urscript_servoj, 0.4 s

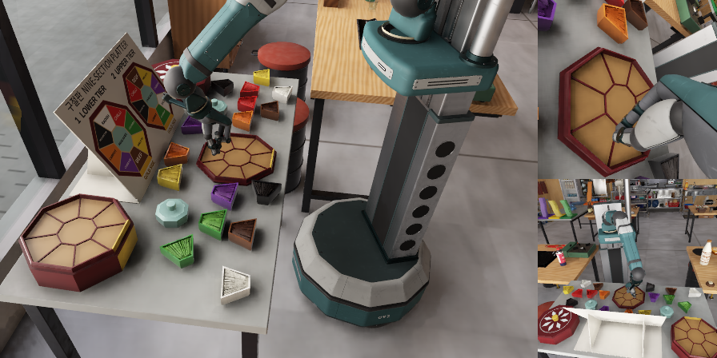R joints -10 72 62 74 158, 587 93 64, 7 24 -97, -87 -46 -17, 0, tips 15 40 125, 17 50 125, 6 44 66. Torso joints 737. Base. Camera 646 1031 793, -16 -73 -67, -98 19 3
servoj([-0.1767, 1.2588, 1.0841, 1.2970, 2.7602])
rq_move(255)
set_thumb([0.015, 0.040, 0.125])
set_index([0.017, 0.050, 0.125])
set_middle([0.006, 0.044, 0.066])
set_torso([0.737])
set_base([0.000, 0.000, 0.0000])

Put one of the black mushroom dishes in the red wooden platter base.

servoj([-0.2532, 1.2530, 1.0906, 1.3575, 2.6458])
rq_move(225)
set_thumb([0.015, 0.020, 0.126])
set_index([0.015, 0.073, 0.127])
set_middle([0.006, 0.044, 0.071])
